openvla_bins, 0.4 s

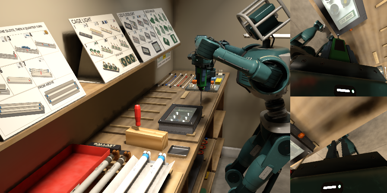R 381 -49 2003, 2 96 28, 63 -23 74, 17. L 307 -100 1821, 2 96 28, -44 -25 86, 42. Base. Camera 675, -2 -96 -29

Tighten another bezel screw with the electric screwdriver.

128 128 128 128 128 128 40 128 138 131 128 128 128 74 128 128 128
